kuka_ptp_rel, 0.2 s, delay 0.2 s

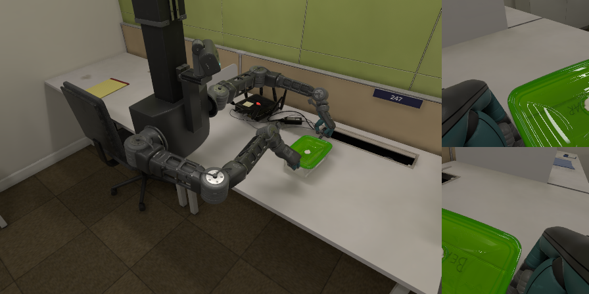R joints 82 -3 -88 91 45 -77 107, 470 235 76, -4 39 -92, 100 -5 -6, 0, tips 21 44 80, 17 48 125, 6 43 74, -10 41 66. L joints 72 89 -76 89 -61 58 167, 499 490 76, -15 -37 -92, -97 22 7, 0, tips 21 -44 80, 17 -47 124, 6 -43 75, -10 -40 66. Torso joints 165. Base. Camera 809 -741 955, -48 63 -61, 81 59 -4

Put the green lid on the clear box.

R: PTP_REL {A1 -0.19, A2 -0.08, A3 0.28, A4 -0.32, A5 0.62, A6 -0.11, A7 -0.21}
L: PTP_REL {A1 -0.06, A2 -0.41, A3 0.01, A4 -0.57, A5 0.12, A6 0.88, A7 -0.24}
